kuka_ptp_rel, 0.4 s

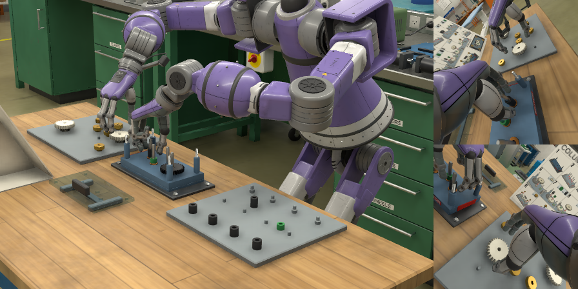R joints 100 74 -80 126 57 -58 44, 479 -234 63, 1 0 -100, 96 27 1, 67, tips 15 5 124, 24 87 125, 6 87 126, -10 41 66. L joints 101 28 -77 99 77 -58 -2, 507 -49 59, 1 -3 -100, -34 94 -3, 31, tips 15 -23 125, 24 -69 125, 6 -70 125, -10 -41 64. Torso joints 403. Base. Camera 1408 1311 662, -59 -73 -34, -78 63 1

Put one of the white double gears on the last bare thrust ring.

R: PTP_REL {A1 -1.86, A2 -0.33, A3 -0.77, A4 -0.57, A5 -2.44, A6 1.64, A7 0.87}
R: GRIP(67.5)
L: PTP_REL {A1 3.56, A2 0.12, A3 0.58, A4 0.73, A5 2.80, A6 -1.98, A7 1.10}
L: GRIP(31.7)
L: SET_ring({ring_x 0.0, ring_y 0.2, ring_z 1.2})
